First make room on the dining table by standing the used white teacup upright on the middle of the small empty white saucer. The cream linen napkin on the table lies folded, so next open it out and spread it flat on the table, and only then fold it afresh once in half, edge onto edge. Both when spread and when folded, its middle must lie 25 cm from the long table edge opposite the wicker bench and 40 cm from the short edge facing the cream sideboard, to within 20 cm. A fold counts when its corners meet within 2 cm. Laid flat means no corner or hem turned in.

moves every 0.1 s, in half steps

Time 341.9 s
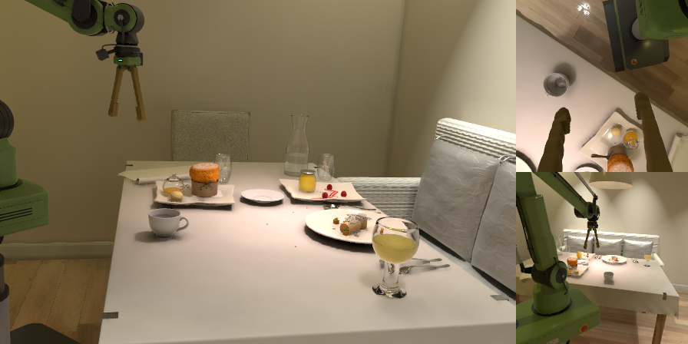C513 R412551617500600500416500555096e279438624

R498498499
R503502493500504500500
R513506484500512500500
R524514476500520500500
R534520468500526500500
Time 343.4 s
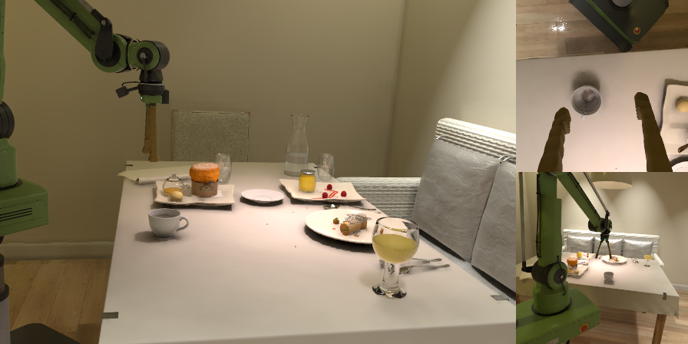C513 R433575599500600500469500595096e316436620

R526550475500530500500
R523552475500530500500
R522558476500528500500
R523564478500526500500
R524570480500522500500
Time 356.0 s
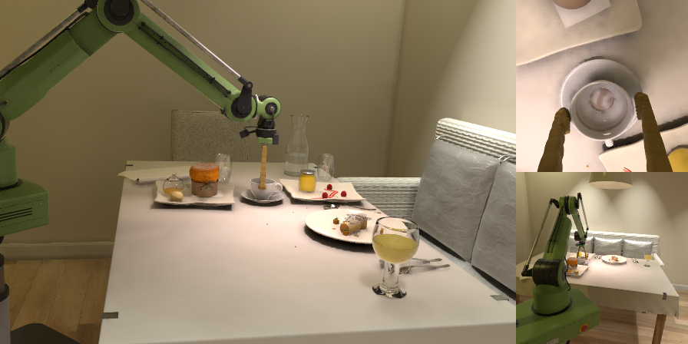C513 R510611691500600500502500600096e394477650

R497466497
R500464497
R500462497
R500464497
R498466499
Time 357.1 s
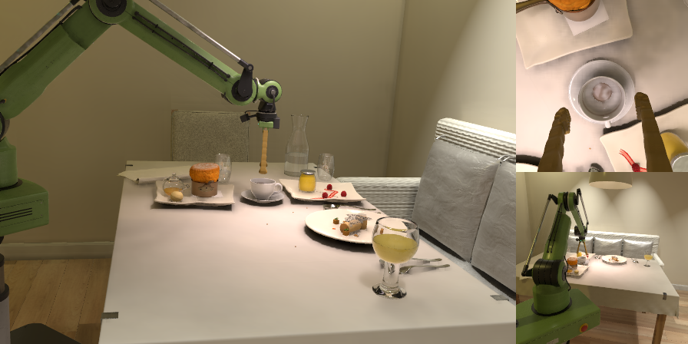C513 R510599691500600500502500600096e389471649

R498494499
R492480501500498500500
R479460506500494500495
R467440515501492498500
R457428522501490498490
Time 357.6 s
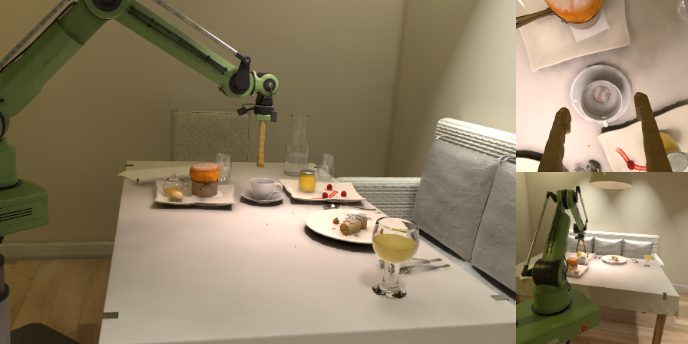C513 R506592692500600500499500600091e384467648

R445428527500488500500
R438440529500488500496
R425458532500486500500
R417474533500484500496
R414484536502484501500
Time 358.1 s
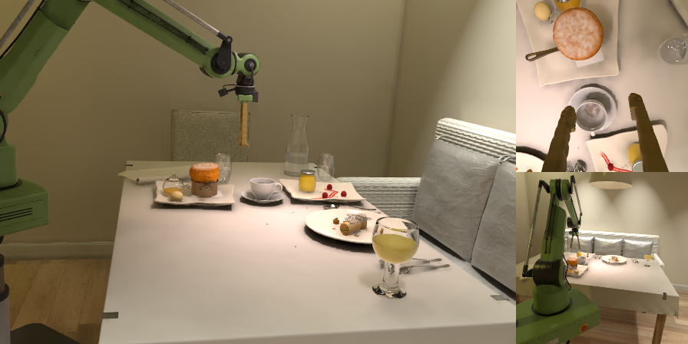C513 R489579700501600500487501599079e368456648

R412486539502484501497
R413484538500486503500
R411484536499486502496
R414490536502486501500
R414494536502486501497
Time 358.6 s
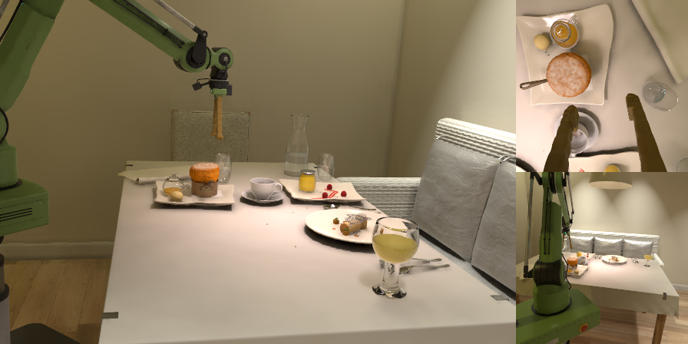C513 R466576711501600500474500597072e353448648

R413496538500486503500
R411496536500486503496
R411496536502486501500
R414498536502486501497
R415498539502486501500
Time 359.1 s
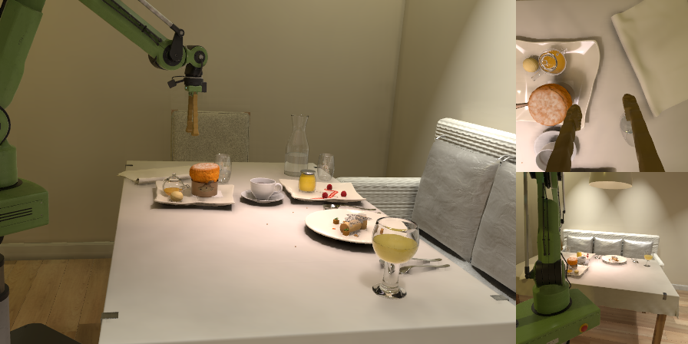C513 R443575721501600500462500592063e341443647

R416498540502486501497
R413502540500488500500
R412510542499488502496
R414512543500486503500
R418512541502486501497
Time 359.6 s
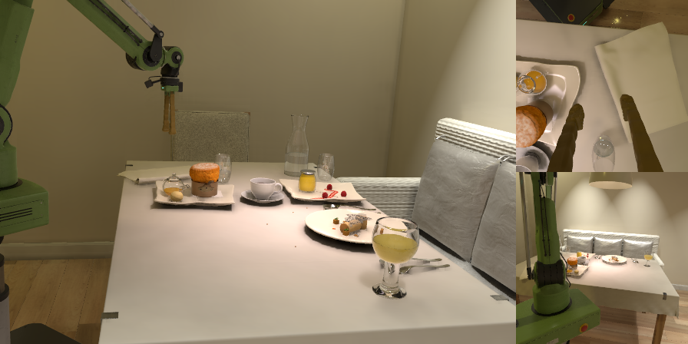C513 R421577733501600499451501587056e332441647

R418512541502486501500
R415514542502486501496
R413514540500486503500
R417514539500486503500
R436514531502490501500
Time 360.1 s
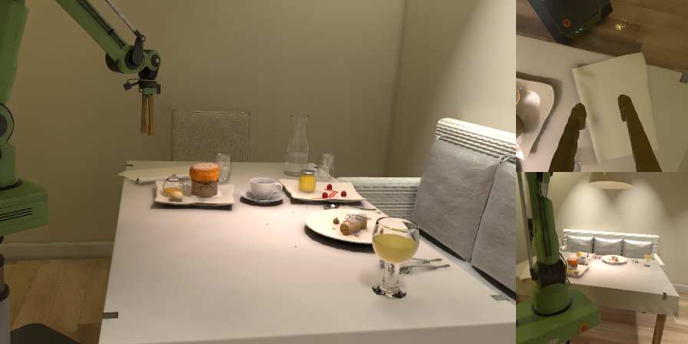C513 R399582744501600499440501580049e326440649

R455508520502494501500
R477502510
R493500502502498501503
hold
R500498497502500501500
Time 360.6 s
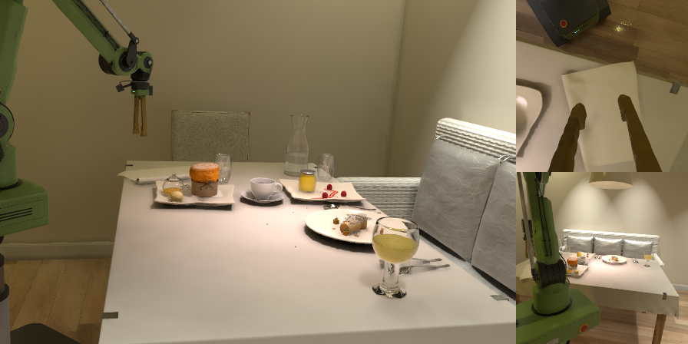C513 R393583747501600500437501578053e325440650

R498496499502500501495
hold
R498498499500500500500
hold
hold
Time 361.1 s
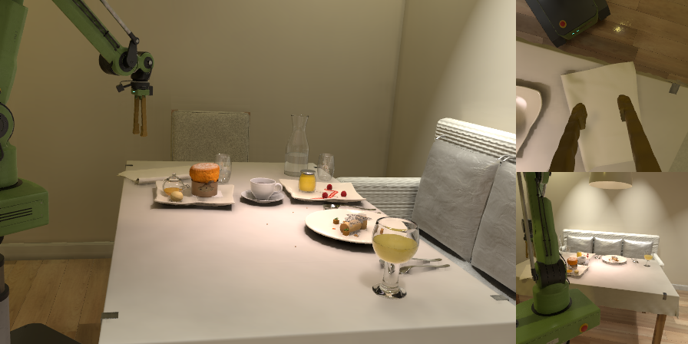C513 R393583747500600500437500578048e325440650

R500498497500508500500
R501498496500518500500
R499500494500528500500
R498502496500534500500
R497506497500538500500
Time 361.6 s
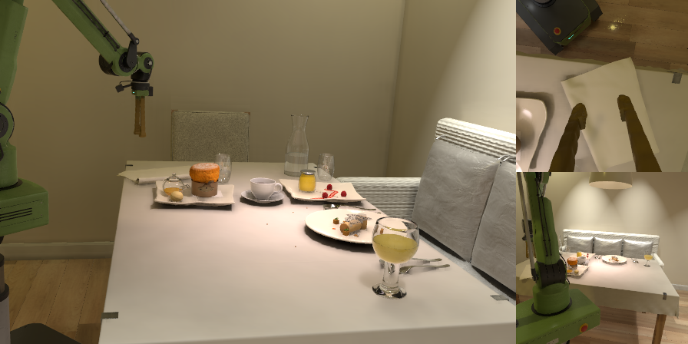C513 R393584746500600500453500588048e325440650

R498510496500538500500
R498512493500538500500
R498512493500538500500
R498514496500538500500
R498516496500536500500
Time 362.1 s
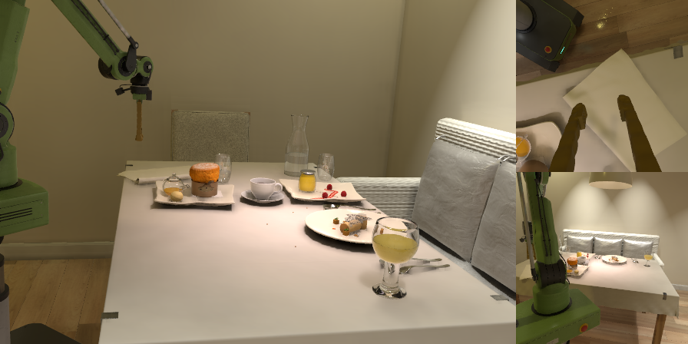C513 R393587745500600500486500599048e326441651

R498518496500538500500
R497520495500538500500
R497524497500538500500
R498524499500538500500
R498526499500538500500
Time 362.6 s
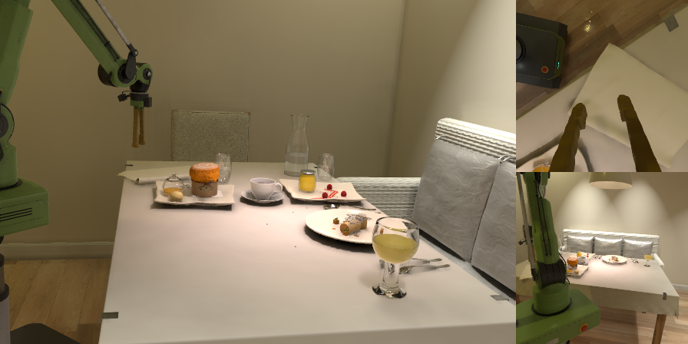C513 R392594745500600500520500598048e329442655

R498528499500538500500
R498528499500536500500
R500530497500538500500
R500530497500538500500
R498532496500538500500
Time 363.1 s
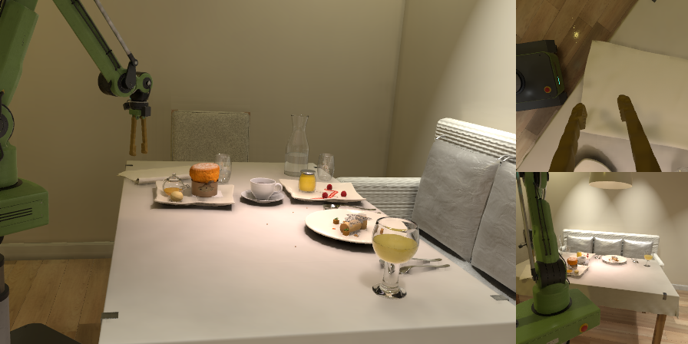C513 R392602745500600500552500585048e333445660

R498532496500538500500
R500538497500536500500
R501548498500532500500
R503558500500526500500
R503550500500520500500
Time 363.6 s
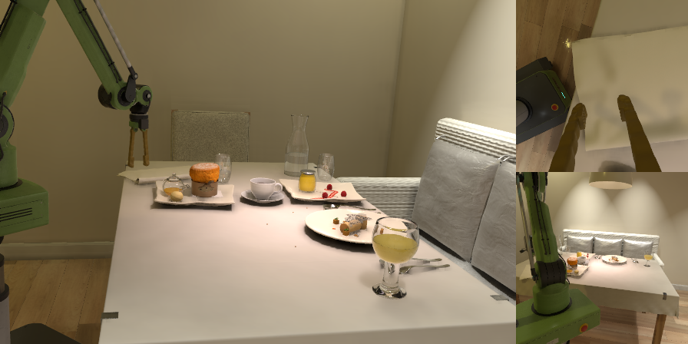C513 R393614745500600500575500566048e339449669

R500534500500512500500
R498514499500506500500
R498504499
R498498499
hold
hold
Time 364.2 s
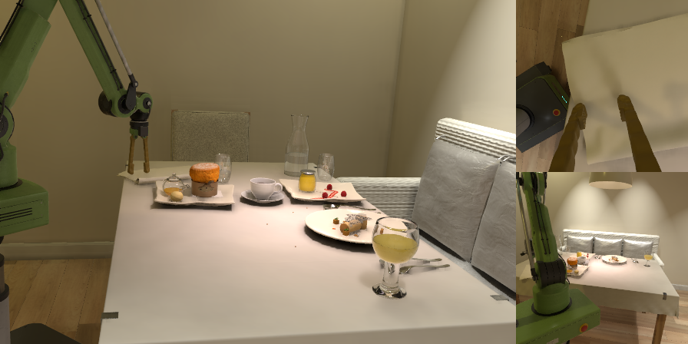C513 R393619745500600500579500561048e341452672

hold
R498500499
R498504499
R498506499
R498506499
R497506497
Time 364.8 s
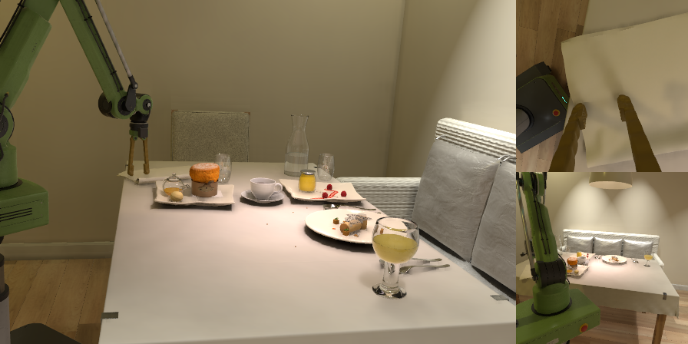C513 R392621745500600500579500561048e342453673

R498508499
R500508497
R500506497
R498506499
R499506502
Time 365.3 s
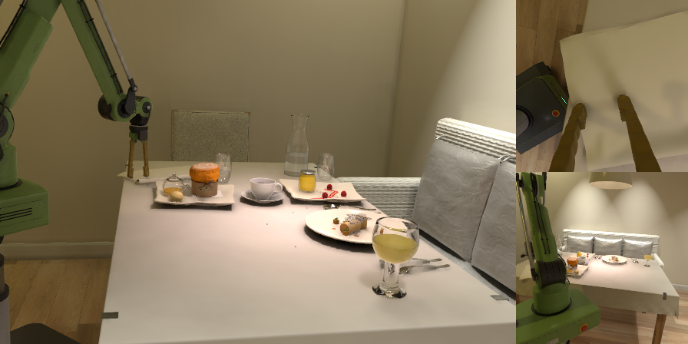C513 R392623744500600500579500561048e343454675

R500506500
R498498499
R500498500
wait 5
R500500500
R500502500
hold
R498502499501500498496
hold
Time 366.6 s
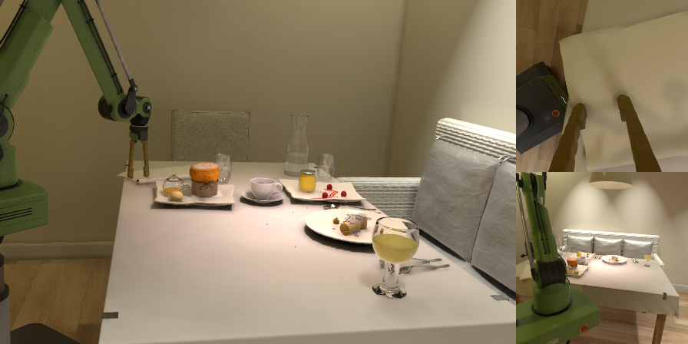C513 R392623745500600500579500561048e343454675

hold
R500502500
R500502500500500500497
hold
R500502500501500498497
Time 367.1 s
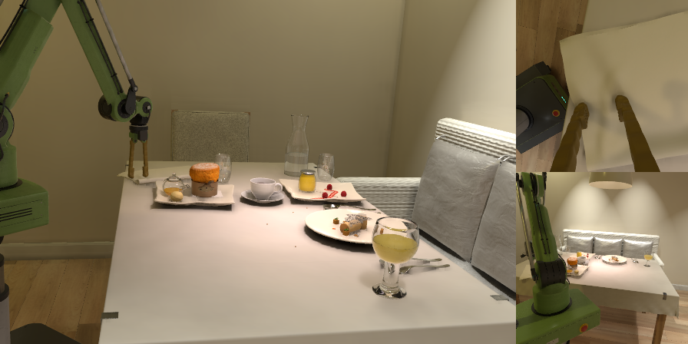C513 R392623745500600499579501561041e343454675

hold
hold
hold
R500502500500500500495
hold
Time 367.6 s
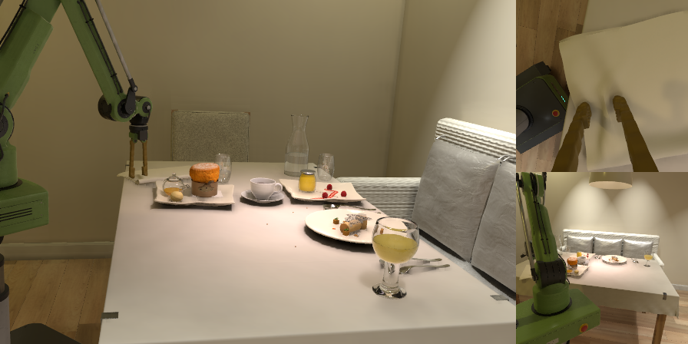C513 R392623745500600499579501561034e343454675

hold
hold
hold
hold
hold
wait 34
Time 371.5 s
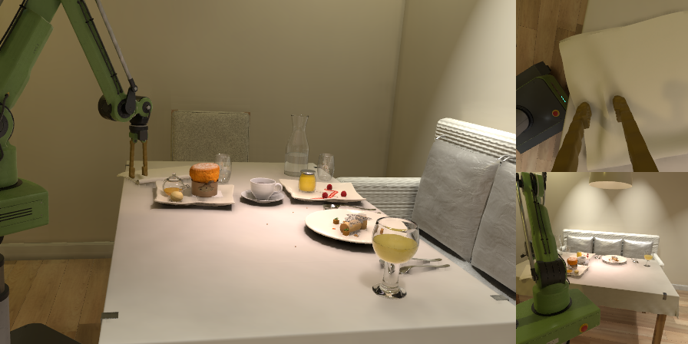C513 R392623745500600499579500561034e343454675

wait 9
R500502500501500498495
hold
hold
hold
hold
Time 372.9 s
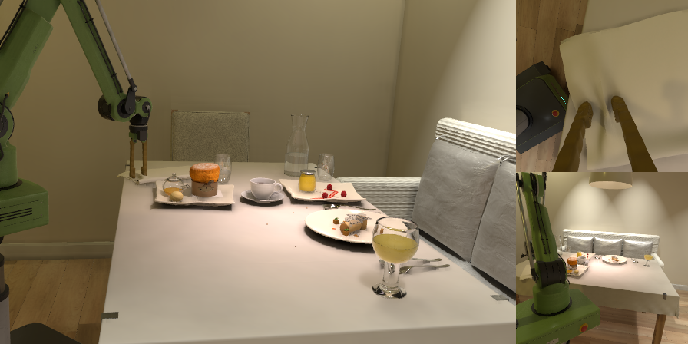C513 R392623745500600500579500561029e343454675

hold
R500502500500500500495
hold
R500502500500500500497
R498502499501500498490
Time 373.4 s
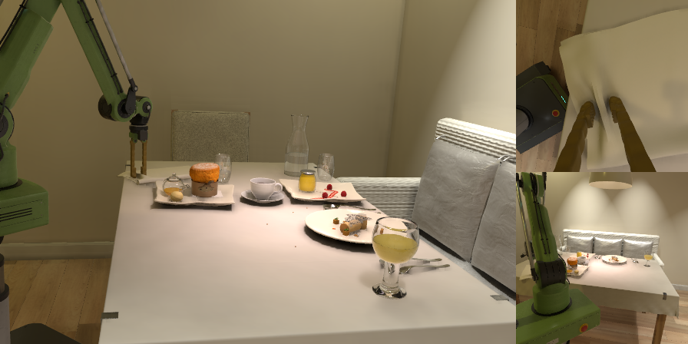C513 R392623745500600499579500561019e343454675

R500502497501500498497
hold
hold
R500502500500500500500
R500502500500500500496
hold
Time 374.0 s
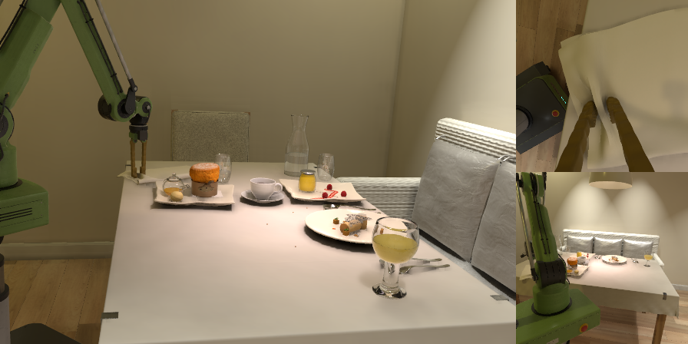C513 R392623745500600500579500561015e343454675

R501502498500500500495
R501502498500500500497
hold
R498502499
R498502499500500500497
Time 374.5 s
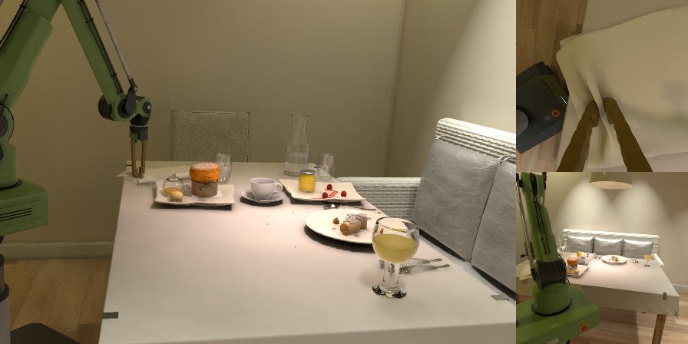C513 R392623745500600499579500561006e343454675

hold
hold
hold
hold
hold
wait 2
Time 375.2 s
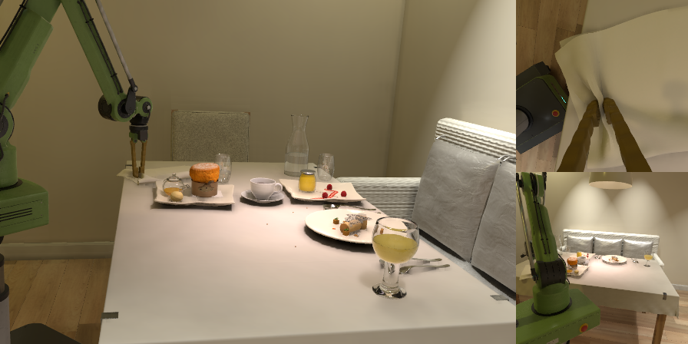C513 R392623745500600500579500561002e343454675

hold
hold
hold
hold
hold
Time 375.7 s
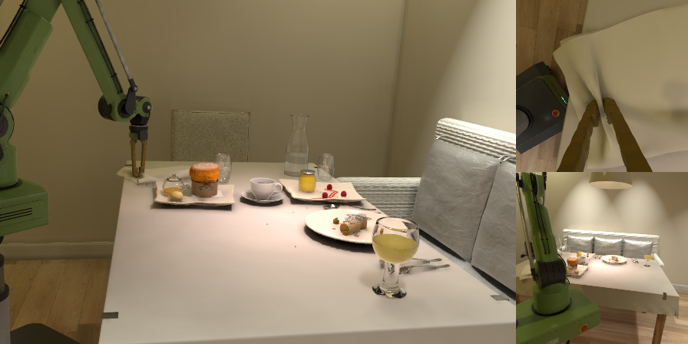C513 R392623745500600499579501561001e343454675

hold
hold
hold
hold
hold
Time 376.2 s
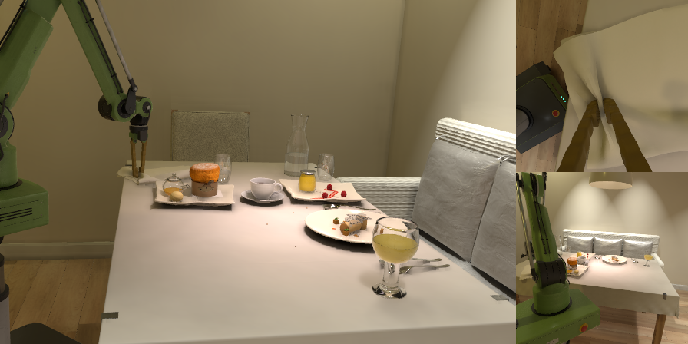C513 R392623745500600499579501561001e343454675

hold
hold
hold
hold
hold
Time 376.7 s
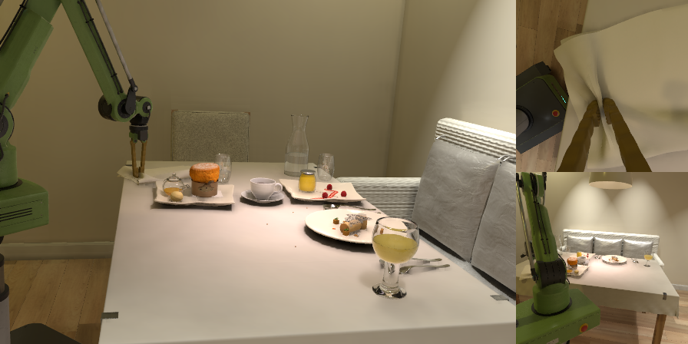C513 R392623745500600499579501561002e343454675

hold
hold
hold
hold
hold
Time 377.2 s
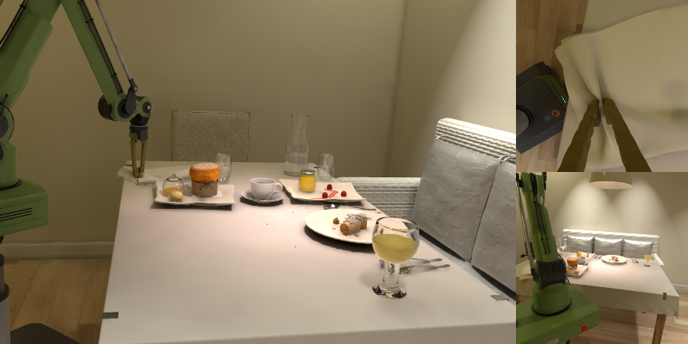C513 R392623745500600499579501561004e343454675

hold
hold
hold
hold
hold
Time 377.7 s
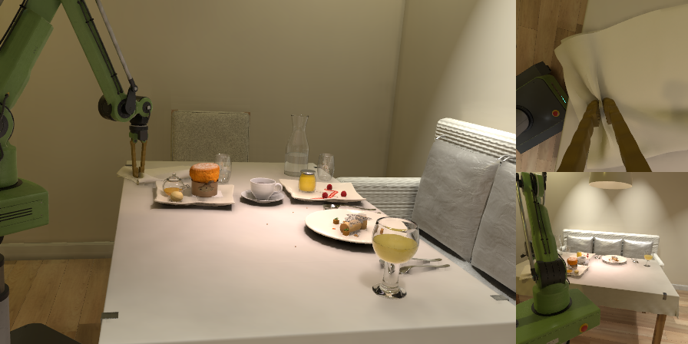C513 R392623745500600499579501561003e343454675

hold
hold
hold
hold
hold
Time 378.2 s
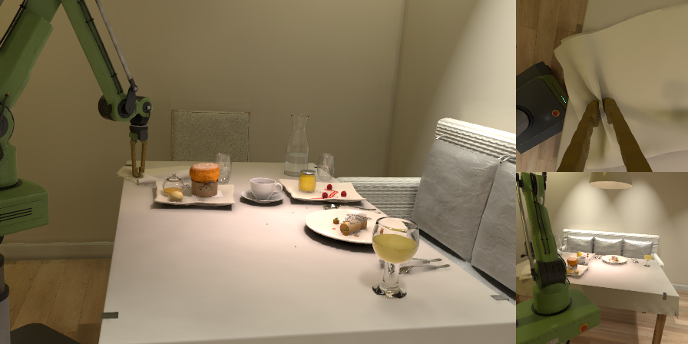C513 R392623745500600499579501561002e343454675

hold
hold
hold
hold
hold
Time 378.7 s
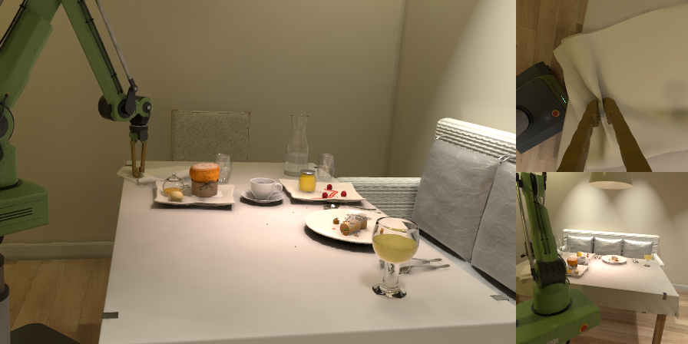C513 R392623745500600499579501561001e343454675

hold
hold
hold
hold
hold
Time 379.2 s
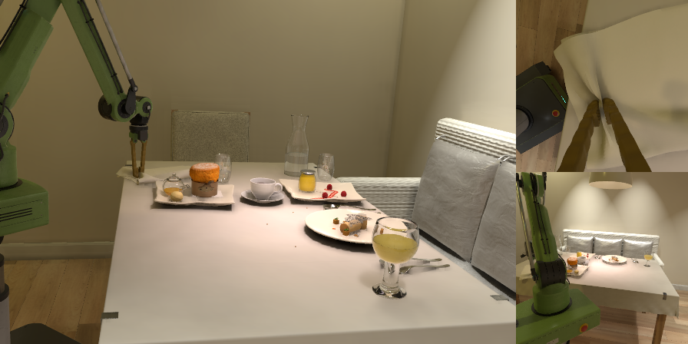C513 R392623745500600499579501561002e343454675

hold
hold
hold
hold
hold
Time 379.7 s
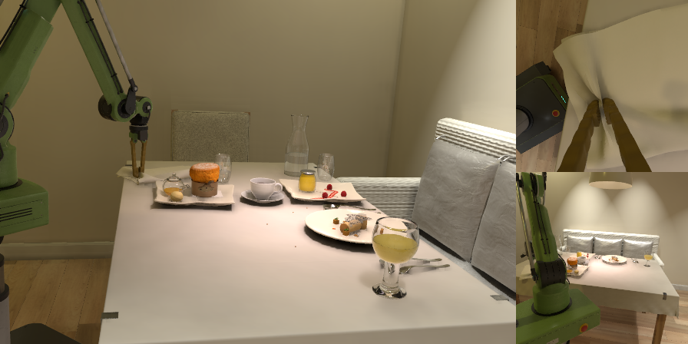C513 R392623745500600499579501561003e343454675

hold
hold
R500498500501500498507
R500494500501500498521
R498490499
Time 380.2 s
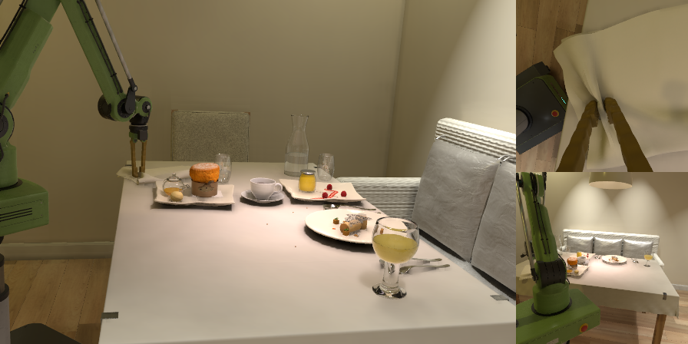C513 R392623745500600500579500561011e343454675

R498488499500500500526
R500488497
R501486498500500500513
R503476500
R507462503500500500509
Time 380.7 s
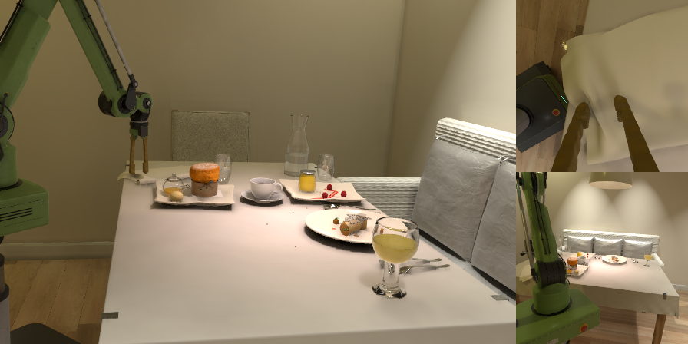C513 R393619745500600500579500561040e341452672

R515446507
R526438513500500500503
R538456526
R553482540
R559496548
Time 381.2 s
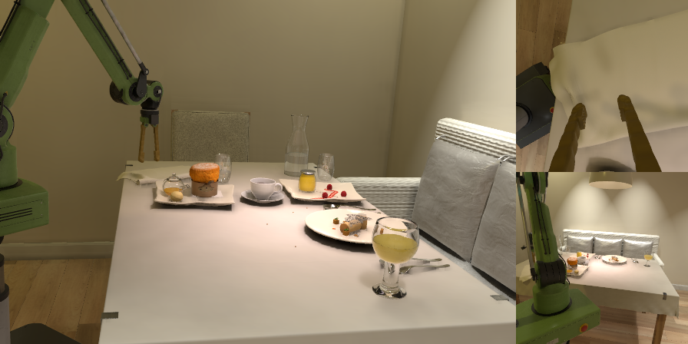C513 R403609752500600499579501561048e341450669

R559498548
R558498549
R558500549
R558498547
R556496545
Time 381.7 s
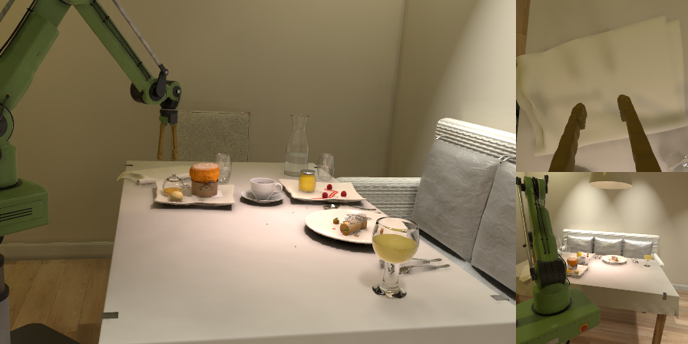C513 R418609765500600499579501561048e349457677

R555498550
R554500551
R556504548
R557510544
R554524541
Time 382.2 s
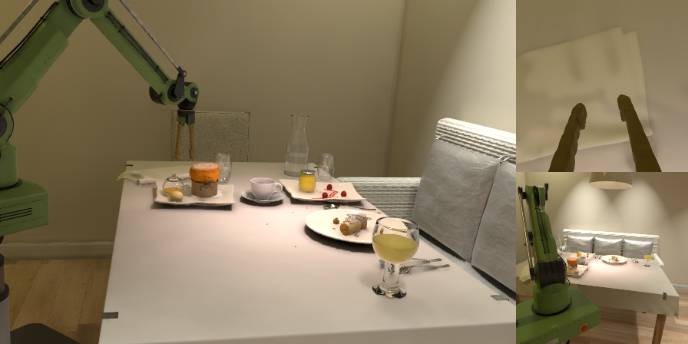C513 R433611778500600499579501561048e358467686

R548538539
R539534529
R526522519
R512508507
hold
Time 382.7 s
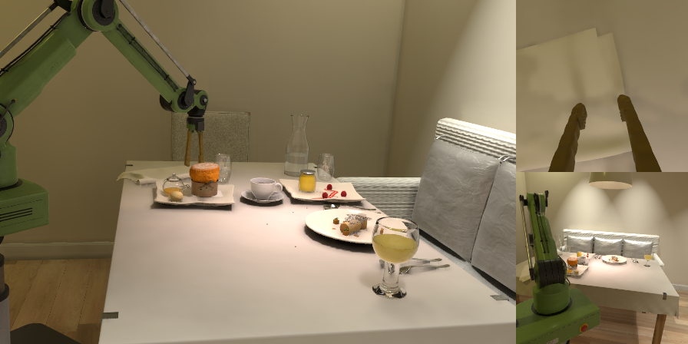C513 R441618783500600499579501561048e364476692

R500498497
hold
hold
R498502499
R497506500
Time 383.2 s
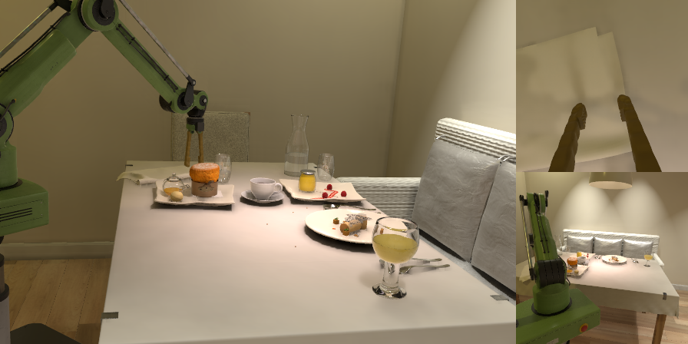C513 R440618783500600499579500561048e364476692

R500508500
R500508500
R500508497
R498508499
R498508499
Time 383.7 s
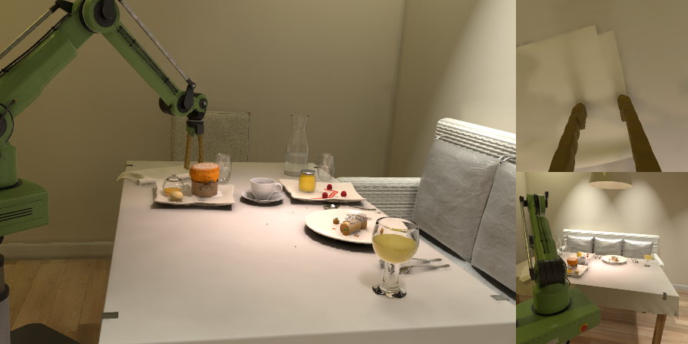C513 R440621783500600499579500561048e365477693

R500508500
R498508499
R500506497
R500508497
R501508498
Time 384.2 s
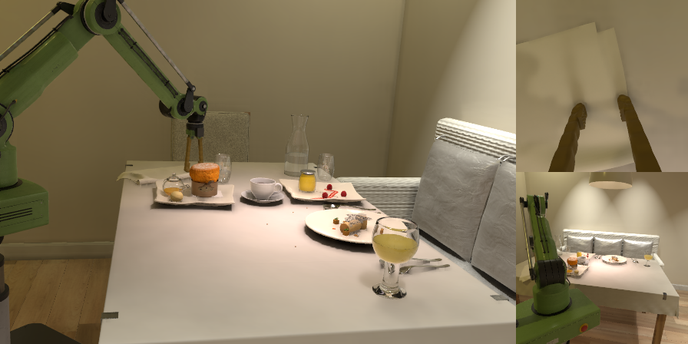C513 R440623783500600499579500561048e366478694

R498508499
R498498499
hold
hold
hold
hold
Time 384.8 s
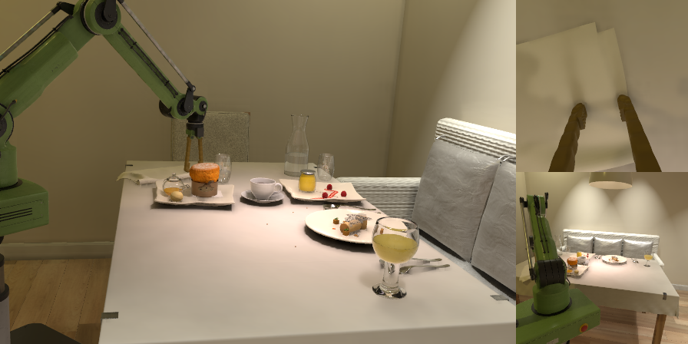C513 R440623783500600499579500561048e366478694

hold
R500500500
hold
R501500498500500500492
R501502498
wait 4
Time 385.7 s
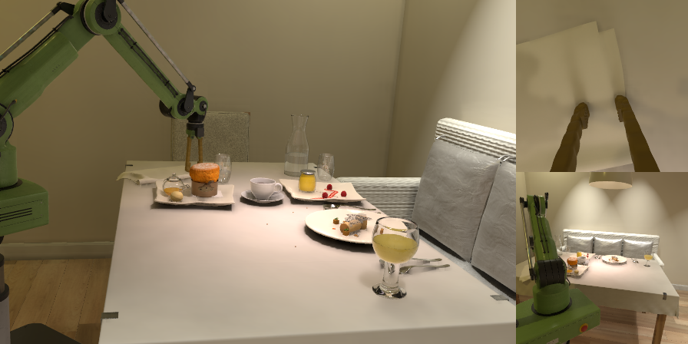C513 R441623783500600499579500561040e366478694

R498502499500500500492
hold
hold
R500502500501500498497
hold
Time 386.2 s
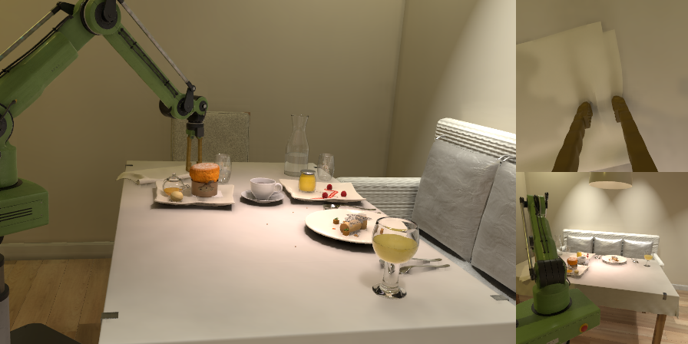C513 R440623783500600500579500561030e366478694

hold
R500504500500500500494
hold
R500502500
hold
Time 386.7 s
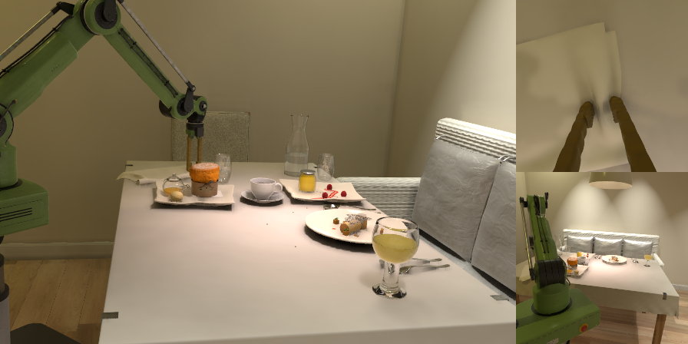C513 R440623783500600499579500561024e366478694

R500502500500500500492
hold
hold
R501502498501500498497
hold
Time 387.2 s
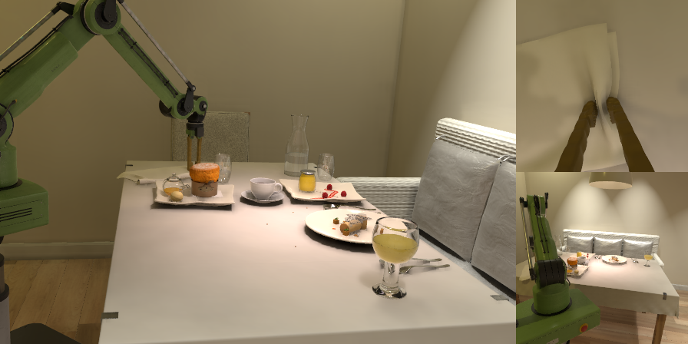C513 R440623783500600499579500561014e366478694

hold
R500502500500500500495
hold
hold
hold
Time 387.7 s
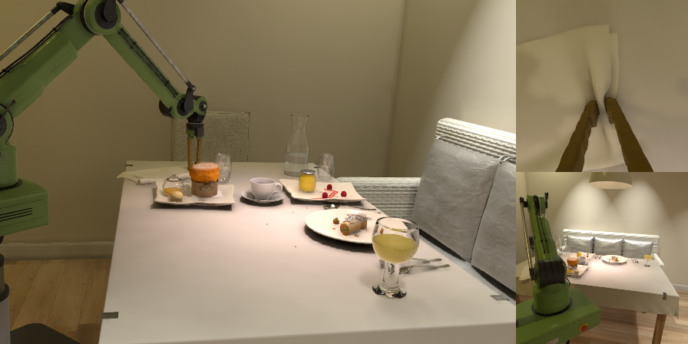C513 R440623783500600499579500561009e366478694

R501502498500500500495
R501504498500500500495
R500502500
R500502500
hold
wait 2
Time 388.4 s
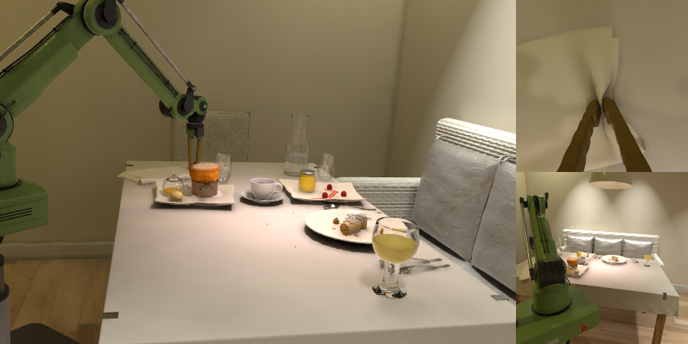C513 R440623783500600499579501561003e366478694

hold
hold
hold
hold
R500504500
hold
R500502500
hold
hold
hold
hold
hold
hold
hold
hold
hold
R500504500
hold
R500502500
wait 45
R498488499
R497470497
R495450496
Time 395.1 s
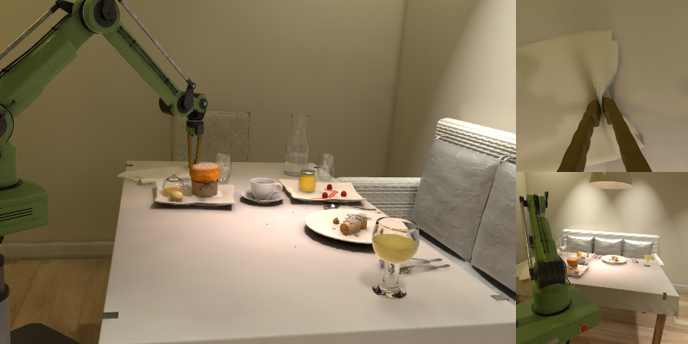C513 R440620783500600499579501561003e365477693

R494436495
R491432495
R487434494
R486436491
R486438489
